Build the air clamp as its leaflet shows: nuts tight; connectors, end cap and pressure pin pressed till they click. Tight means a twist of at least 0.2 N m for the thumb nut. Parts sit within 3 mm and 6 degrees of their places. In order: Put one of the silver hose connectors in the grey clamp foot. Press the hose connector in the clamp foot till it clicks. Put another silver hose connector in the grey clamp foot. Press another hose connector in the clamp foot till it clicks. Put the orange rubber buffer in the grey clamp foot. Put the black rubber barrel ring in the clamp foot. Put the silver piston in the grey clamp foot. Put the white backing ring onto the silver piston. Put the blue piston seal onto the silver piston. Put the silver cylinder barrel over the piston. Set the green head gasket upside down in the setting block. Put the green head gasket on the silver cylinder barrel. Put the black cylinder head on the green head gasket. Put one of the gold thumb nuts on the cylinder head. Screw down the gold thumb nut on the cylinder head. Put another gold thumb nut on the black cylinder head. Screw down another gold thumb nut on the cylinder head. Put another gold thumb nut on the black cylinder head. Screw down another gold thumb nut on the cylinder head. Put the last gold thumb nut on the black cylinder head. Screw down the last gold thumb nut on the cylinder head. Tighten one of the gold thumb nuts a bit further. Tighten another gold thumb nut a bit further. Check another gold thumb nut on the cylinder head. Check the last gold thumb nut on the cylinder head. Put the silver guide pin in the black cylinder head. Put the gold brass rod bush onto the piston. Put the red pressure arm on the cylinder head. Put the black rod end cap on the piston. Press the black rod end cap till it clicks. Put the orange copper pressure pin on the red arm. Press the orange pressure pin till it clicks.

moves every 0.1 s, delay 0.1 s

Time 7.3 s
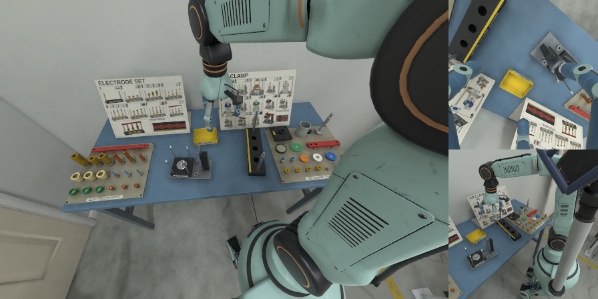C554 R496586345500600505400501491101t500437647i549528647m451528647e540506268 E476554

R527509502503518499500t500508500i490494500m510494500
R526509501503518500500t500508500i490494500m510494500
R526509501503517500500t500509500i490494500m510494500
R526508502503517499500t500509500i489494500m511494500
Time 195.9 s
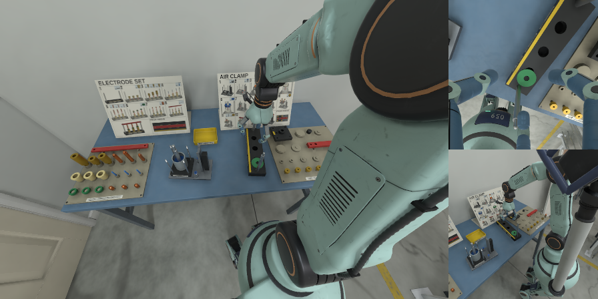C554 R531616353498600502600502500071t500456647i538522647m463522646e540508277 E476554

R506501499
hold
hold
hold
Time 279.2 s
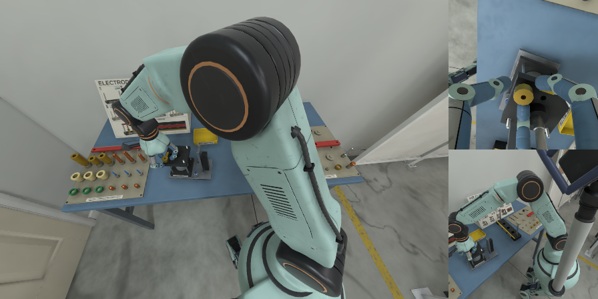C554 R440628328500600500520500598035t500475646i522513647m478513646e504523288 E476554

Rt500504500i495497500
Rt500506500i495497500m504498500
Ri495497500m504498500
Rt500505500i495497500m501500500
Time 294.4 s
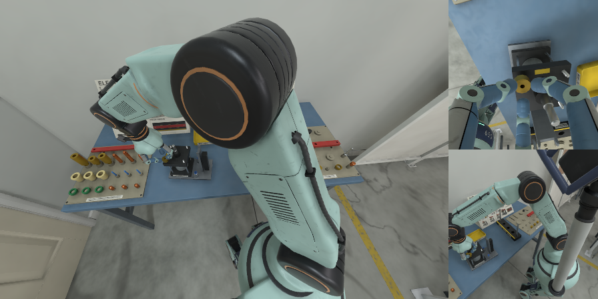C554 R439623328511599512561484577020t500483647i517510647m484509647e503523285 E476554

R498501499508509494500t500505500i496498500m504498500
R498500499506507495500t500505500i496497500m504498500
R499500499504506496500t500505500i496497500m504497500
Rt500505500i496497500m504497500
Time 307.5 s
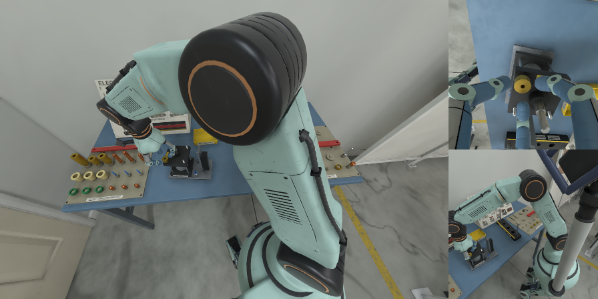C554 R439622328504600506532493595035t500474647i522513647m478513647e505522286 E476554

R501508500496492502500
R501511500498496501500
R500511500
R499508500
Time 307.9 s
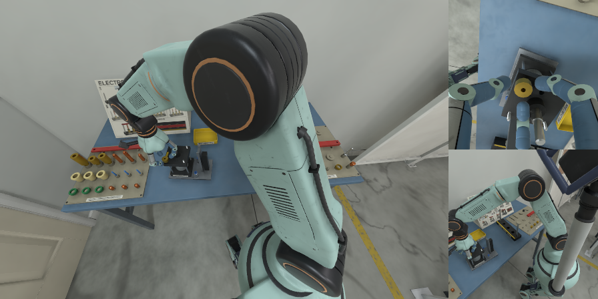C554 R440626328500600500519500598035t500474647i522513647m478513647e505522288 E476554

R499505500
hold
R500501500
hold
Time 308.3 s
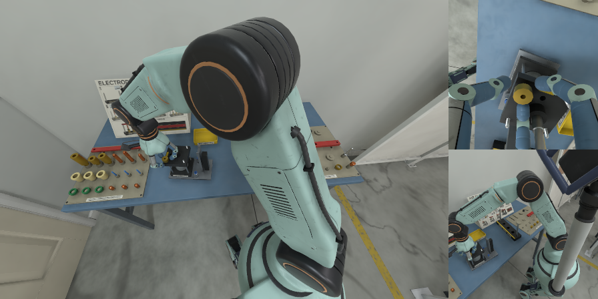C554 R439628328500600500519500598035t500474647i522513647m478513647e504523288 E476554

hold
Rt500505500i495497500m504498500
hold
Rt500505500i495497500m504498500
Rt500505500i495496500m504498500
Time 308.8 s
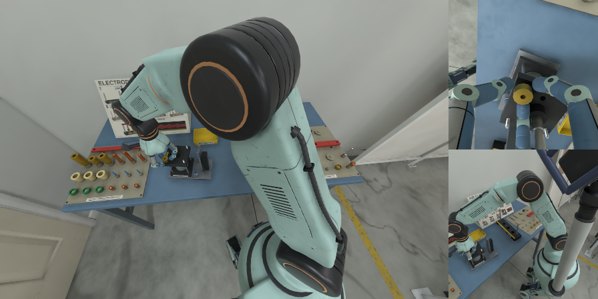C554 R439628328500600500519500598026t500479647i517511647m481511647e504523288 E476554

Rt500505500i495496500m504498500
Rt500505500i495497500m501500500
Rt500504498i494497497m505497498
Rt500509495i487493492m513492493
Rt500511494i484491490m516490491
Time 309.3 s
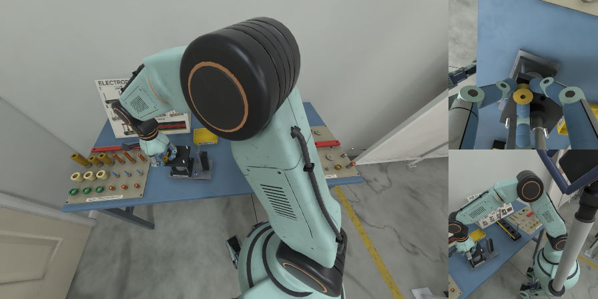C554 R439628328500600500519500598021t500482647i515509648m482511647e504523288 E476554

Ri485492491m515491492
hold
hold
R500499500500507500500t500511495
R500499500500521500500
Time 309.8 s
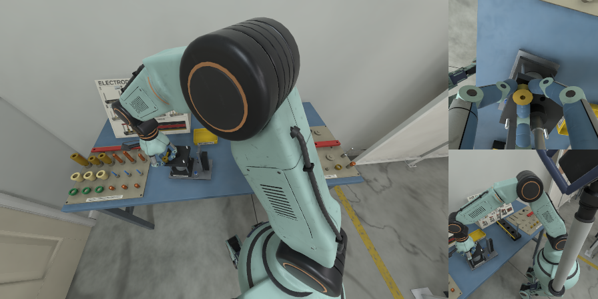C554 R439628328500600500520500598019t500483646i514508647m483510646e504523288 E476554

R500499499500535500500m515490492
R500499499500545500500i484492491m515490491
R500499499500550500500t500512494i483492490m517489490
R500499499500553500500t500513493i481491488m518487489
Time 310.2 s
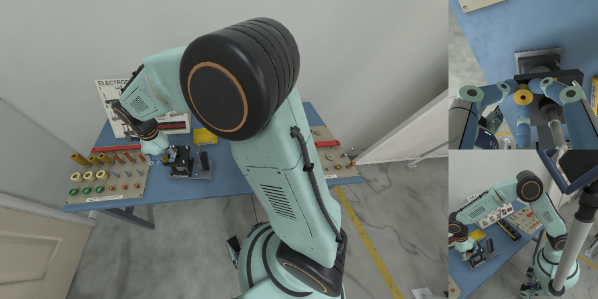C554 R439628328500600500569500572019t500483646i514508647m483511646e504523288 E476554

R500499499500547500500t500514492i479490487m519486488
R500499499500536500500t500514493
R500499498500523500500
R499498498500510500500
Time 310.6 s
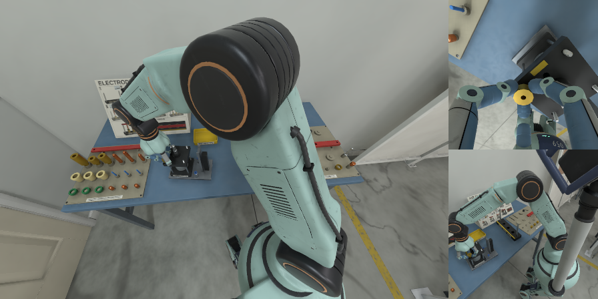C554 R439628328500600500599500515019t500484646i514508646m484510646e504523288 E476554

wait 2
Rt500507497i488495495m510493495
Rt500499500i499500500m501500500
Rt500498500i502501500m498501500
Rt500496500i503502499m496502500
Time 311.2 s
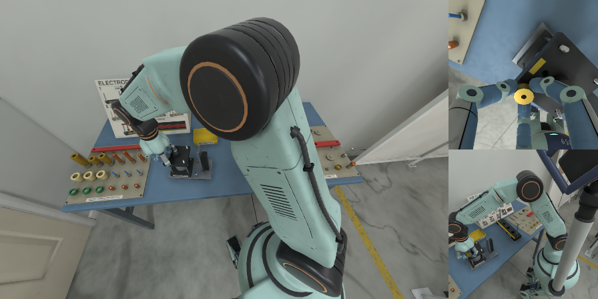C554 R439628328500600500599500513022t500482646i516509648m483512647e504523288 E476554

R500500499t500493500i506504499m494502500
Ri506504499
R500500500i504503499m498500500
Ri501501500
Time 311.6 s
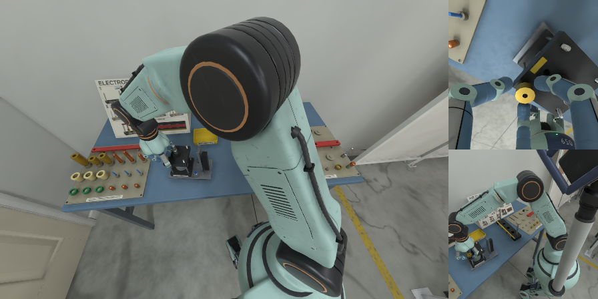C554 R439628328500600500599500513035t500476646i522513646m478514647e504523288 E476554

R500500500500488500500t500499500
R501500500500466500500
R501500500500450500500
R500500500500445500500
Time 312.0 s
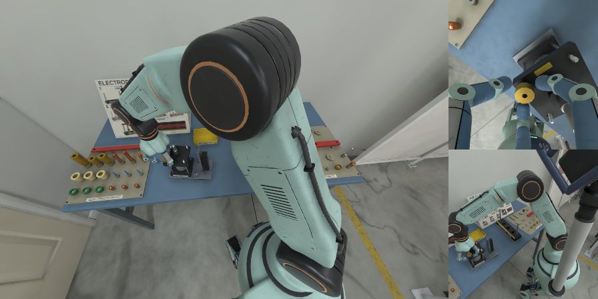C554 R440628328500600500589500545036t500475646i523513647m478513647e504523288 E476554

R500501501500445500500
R500501501500445500500
R500500500500458500500
R500500500500480500500
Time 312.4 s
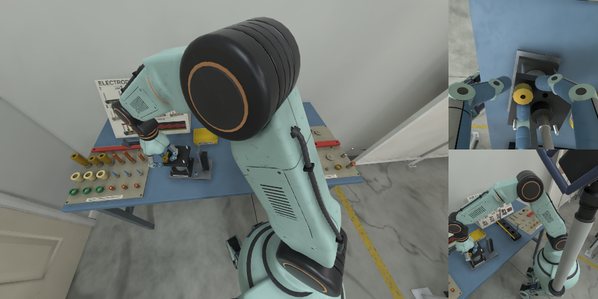C554 R439628328500600500529500596036t500475646i523513647m478513647e504523288 E476554

hold
hold
hold
Rt500504501i496497500m504497500
hold
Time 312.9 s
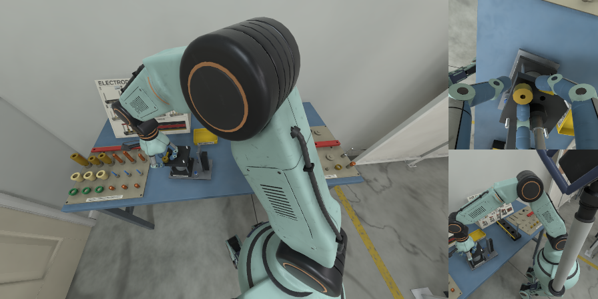C554 R439628328500600500519500598036t500475646i523513647m478513647e504523288 E476554

Rt500504500i496497500m504497500
Rt500506500i495498500m505498500
Ri495498500m505498500
Rt500505500i495498500m501500500
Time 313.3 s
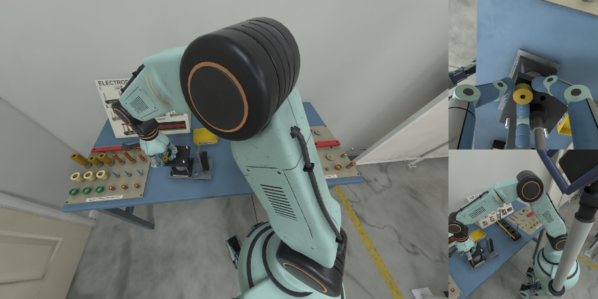C554 R440628328500600500519500598023t500481647i517510647m483510647e504523288 E476554

Rt500500499i495497500
Rt500505498i495497498m507496497
Rt500511495i488493493m515491493
R500500500t500513494i486492491m517490491
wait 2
R500500500500507500500
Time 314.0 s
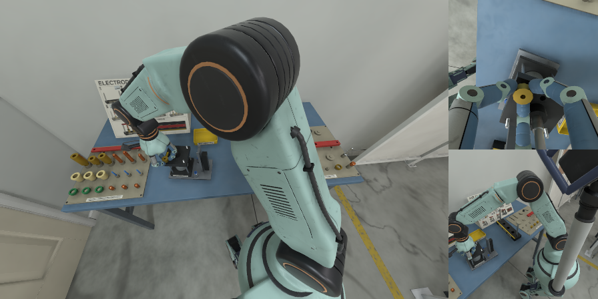C554 R439628328500600500519500598019t500483646i514508646m484509647e504523288 E476554

R499500500500521500500
R499500500500535500500
R500500500500545500500
R500500500500550500500t500513494i484491491m517489490
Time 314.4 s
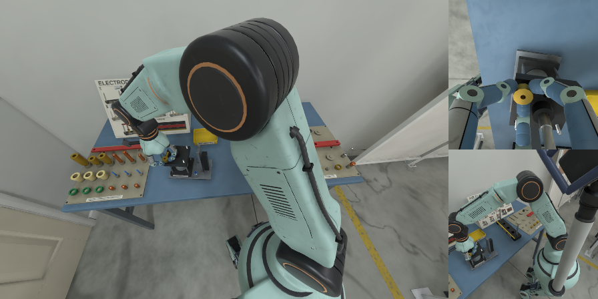C554 R439628328500600500547500588019t500483646i514508646m484510647e504523289 E476554

R500500500500552500500t500515493i482490489m519488489
R499500500500548500500t500516492i480489488m521486487
R499500499500536500500
R499499499500522500500
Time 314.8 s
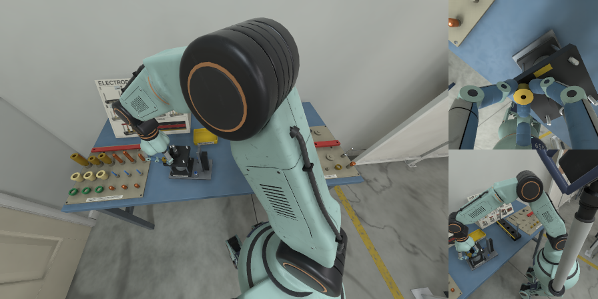C554 R439628328500600500595500533018t500484646i514509646m484510647e504524289 E476554

R499499499500510500500m520486487
hold
hold
Rt500512495i484491491m516489491
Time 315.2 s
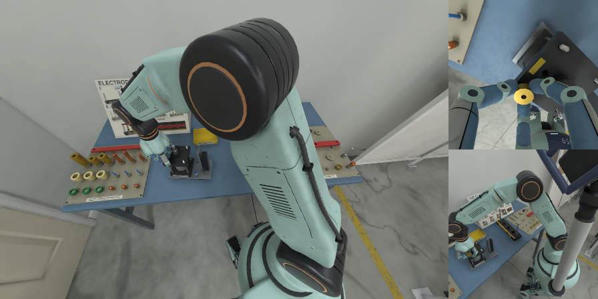C554 R439628328500600500599500512019t500483646i515509647m484510647e504524288 E476554

Rt500504498i494497497m506496497
Rt500499500i501500500m499500500
Rt500497500i502501500m497501500
Rt500495500i504502500m496502500
Rt500492500i506503499m493503499
Rt500494500i506503499m495502500
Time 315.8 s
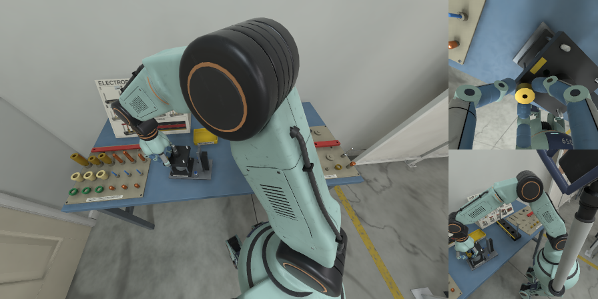C554 R439628328500600500599500512027t500479646i519511647m481512647e504523288 E476554

Ri503502500m498501500
R500501500500496500500i501500500
R501501500500477500500
R501500500500456501500
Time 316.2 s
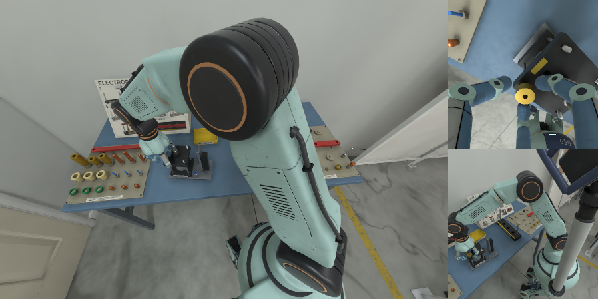C554 R439628328500600500598500519036t500475646i523513646m478513647e504523288 E476554

R501499500500446501500
R500499500500445500500
R500500500500445500500
R500500500500448500500
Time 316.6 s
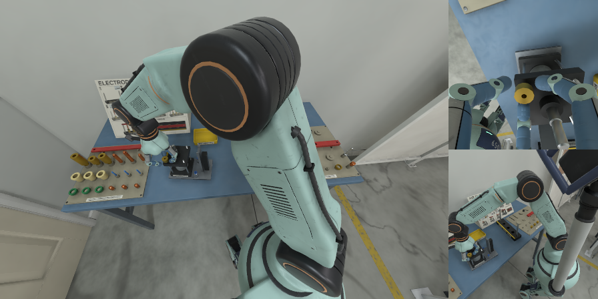C554 R439628328500600499545501589035t500475646i523513646m478513647e504523288 E476554

R500500500500469500500
R500500500500489500500
hold
hold
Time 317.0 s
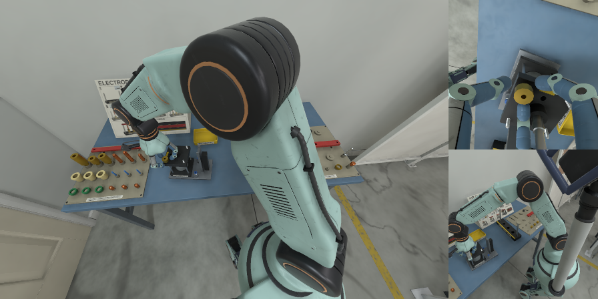C554 R439628328500600499518501598035t500475646i523513646m478513647e504523288 E476554

Rt500505500i496498500m504497500
hold
Rt500505500i496498500m504497500
Rt500505500i496498500m505497500
Rt500505500i496498500
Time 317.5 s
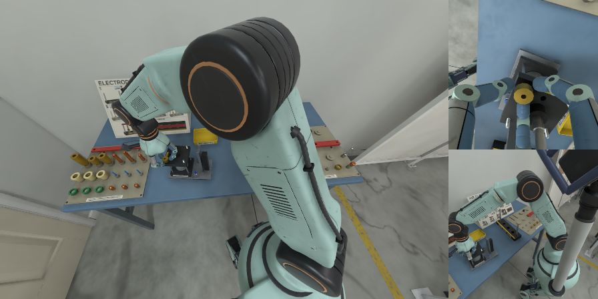C554 R440628328500600499519501598027t500479646i519511646m481511647e504523288 E476554

Rt500505500i496498500m501500500
Rt500499500i496498500m500500499
Rt500506497i493496496m509494495
R500500500500502500500t500511495i488493493m516490492
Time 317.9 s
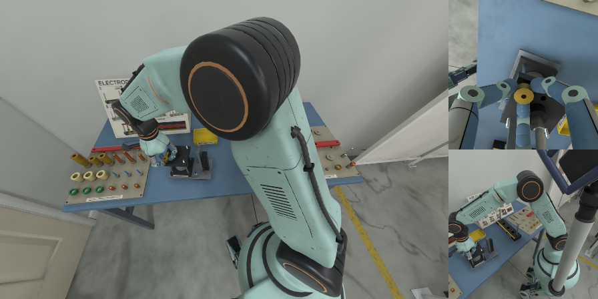C554 R439628328500600499519501598022t500482647i516510647m482510647e504523288 E476554

R500500500500514500500t500512494i487492492m517490491
R500499500500528500500m516491492
R500499500500541500500
R500499500500549500500t500511495i485493492m515489492
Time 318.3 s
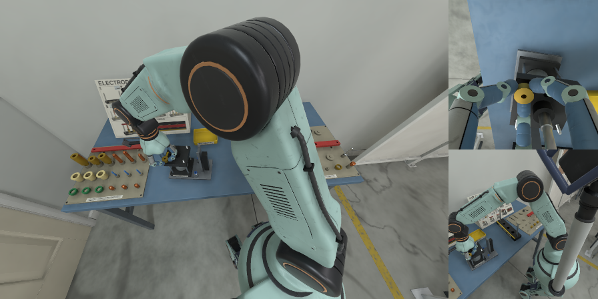C554 R440628328500600499546501589019t500484646i516508646m485510646e504523288 E476554

R500499500500552500500t500513494i483492491m516488491
R500499500500551500500t500515493i481491489m518487489
R500499500500542500500t500516492i480491488m519486488
R499499500500530500500
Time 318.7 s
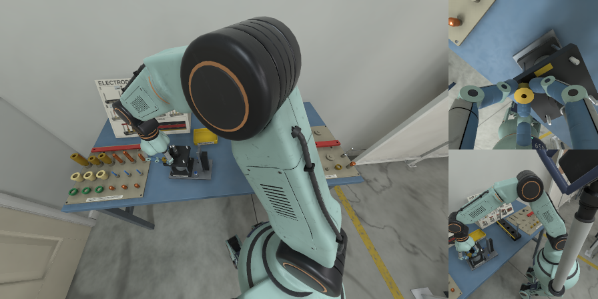C554 R440628328499600499596501527018t500484646i516508646m485510646e504523288 E476554

R500499500500516500500t500513494i482493491m515488491
Rt500510495i485495493m512489493
hold
hold
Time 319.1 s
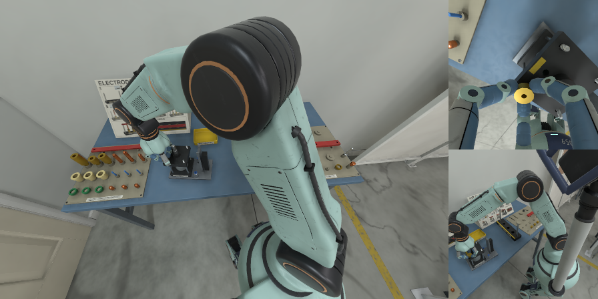C554 R440628328499600499599501513019t500484646i516509646m485509647e504523288 E476554

Rt500511495i486494493
hold
R500498499
hold
Ri485493492m514489492
Rt500513493i483492490m516488490
Rt500515493i481491489m518487489
Rt500512494i484493491m514489491
Rt500504499i495497498m505496498
Rt500499500i501501500m499501500
Rt500497500i503502500m497502500
Rt500495500i504503500m496502500
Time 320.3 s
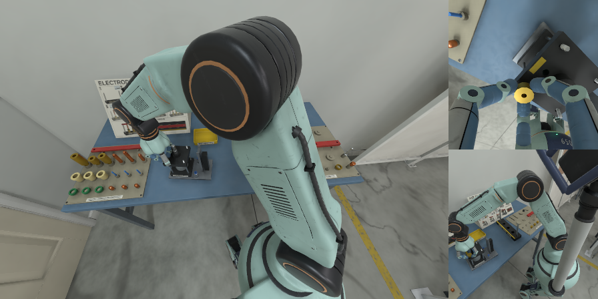C554 R440628328499600499599501513022t500482647i518510647m484510647e505523288 E476554

Rt500492500i506504500m494503500
Rt500494500i504502500
Ri502501500m497501500
R500500500500497500500
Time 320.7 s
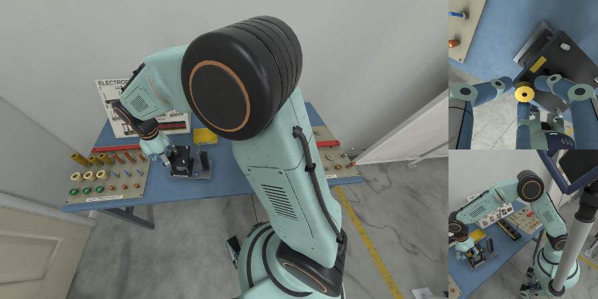C554 R440628328499600499599501513035t500475647i523513647m478513647e505523288 E476554

R500500500500477500500
R500501500500456500500
R500501500500447500500
R500501500500446500500
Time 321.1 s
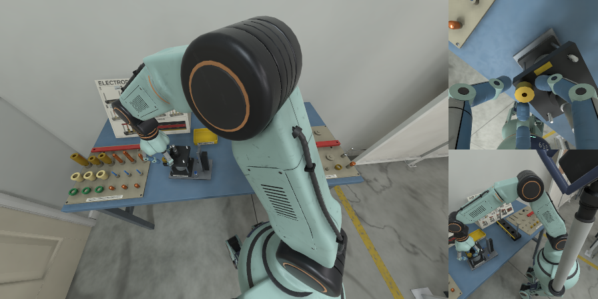C554 R440628328500600499589501546036t500474647i523513647m478513647e504523288 E476554

R500500500500445500500
R500500500500449501500
R500500500500468501500
hold
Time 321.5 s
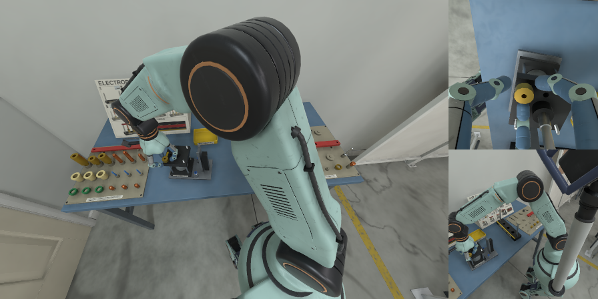C554 R439628328500600499528501596036t500474647i523513647m478513647e504523288 E476554

hold
hold
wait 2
R500501501
hold
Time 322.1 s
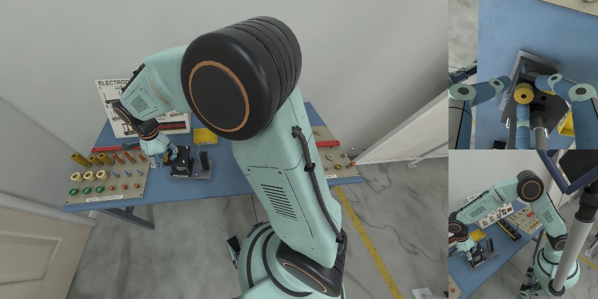C554 R439628328499600499519501598036t500474647i523513647m478513647e504523288 E476554

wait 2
Rt500505500i496498500m505497500
hold
Rt500505500i496498500m505497500
Rt500505500i496498500m505497499
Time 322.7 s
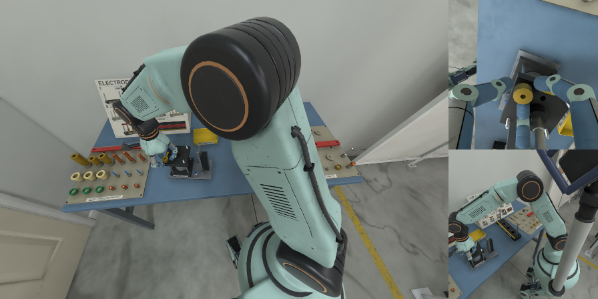C554 R439628328499600499519501598028t500479647i520511647m481511647e504523289 E476554

Rt500505500i496498500m503498499
Rt500503500i496497500m501500499
Rt500500499i496497500
Rt500504498i496498498m506497498
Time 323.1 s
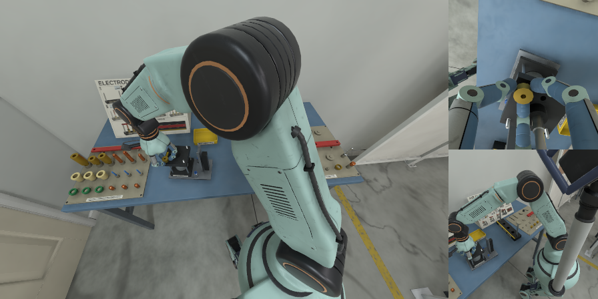C554 R439628328499600499519501598022t500481647i516509647m482511647e504523289 E476554

R500500500500507500500t500511496i489494494m513492494
R500500500500520500500t500514494i486492491m517490491
R500500500500534499500i486493492
R499499500500545499500t500511495m515490492
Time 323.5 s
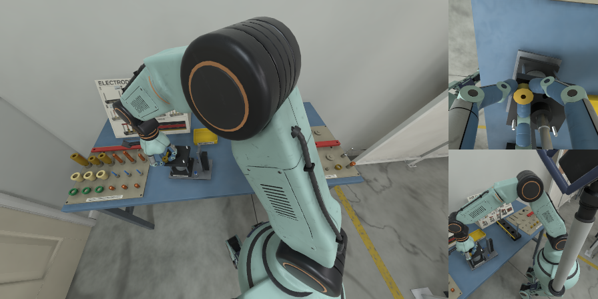C554 R440628328500600499546501589019t500483646i516508646m484510646e504523289 E476554

R499499500500551500500t500512495i484493492m515489492
R500499500500552500500t500513494i482492491m517487490
R500499500500547500500t500515493i481491489m519486488
R500500499500537500500t500515492i479491488m519485487
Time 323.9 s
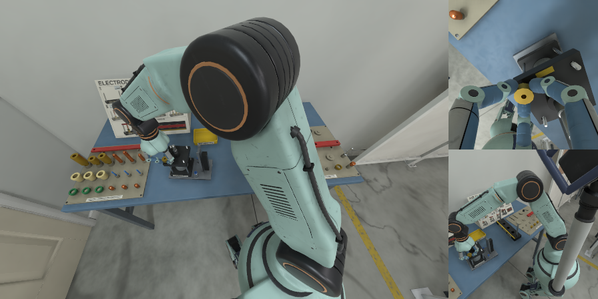C554 R439628328500600499594501533019t500484646i516508646m484510647e504523288 E476554

R501499499500523500500t500515492
R500499499500510500500
hold
hold
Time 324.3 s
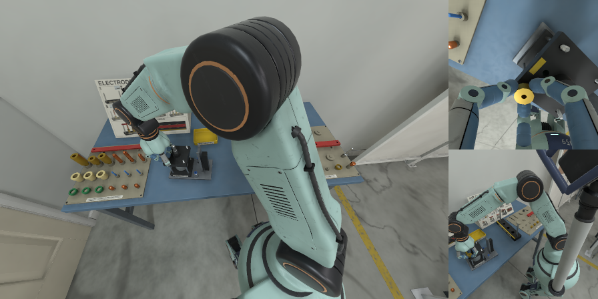C554 R440628328499600500599501512019t500484646i516509646m485510646e505523288 E476554

Rt500511494i484493491m514489491
Rt500504499i494497498m505496498
Rt500499500i501500500m499500500
Rt500497500i502502500m497501500
Rt500495499i504503499m496502499
Rt500492500i505504500m493503500
Ri505503500m496502500
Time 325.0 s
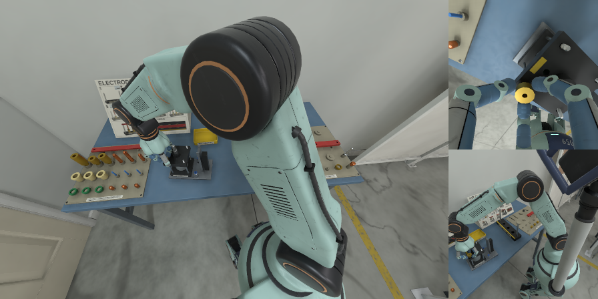C554 R439628328499600500599501512027t500479646i520511646m481512646e504523288 E476554

Ri502502500
R501500500500496500500t500499500
R500500500500477500500
R500500501500456500500
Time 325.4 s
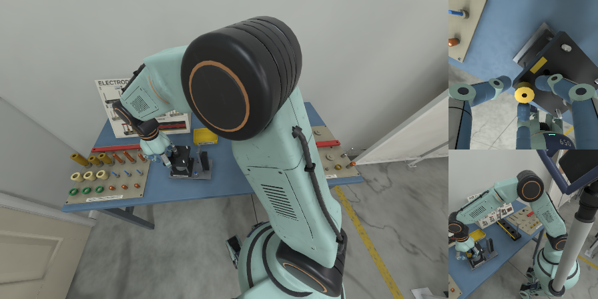C554 R440628328499600499598501520036t500474647i522513646m478513646e505523288 E476554

R500500501500447500500
R500500500500445500500
R500500499501445500500
R499500500500449500500
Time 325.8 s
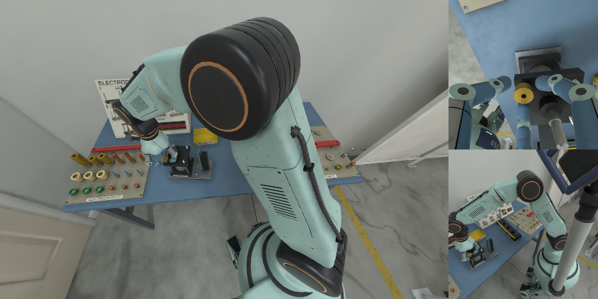C554 R440628328500600499555501584035t500474647i522513646m478513646e504523288 E476554

R499499500500469500500
R500500500500489500500
hold
hold
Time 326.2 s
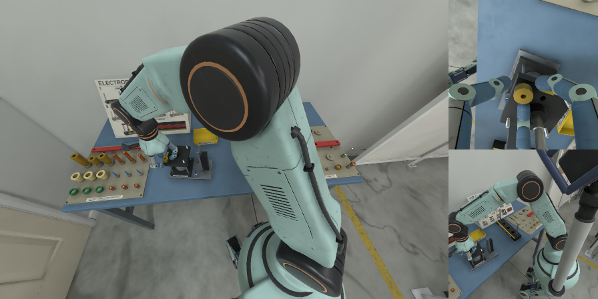C554 R439628328500600500519500598035t500474647i522513646m478513646e504523288 E476554

Rt500505500i496497500m504497500
hold
Rt500505500i496497500
Rt500505500i496498500m504497500
Rt500505500i496498500m504497500
